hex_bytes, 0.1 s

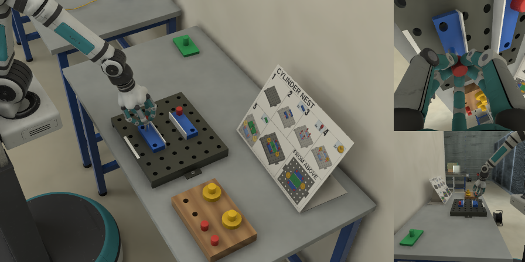R -182 1233 1275, 32 95 -2, 75 -26 -61, 19, tips 0 -18 146, 16 -5 146, 10 14 147, -10 14 146, -17 -5 146. Base. Camera 1372, 0 71 70, 100 0 0

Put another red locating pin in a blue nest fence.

83977C81881080E7EBFA1800800800800800800800800800800800800800800800800800800
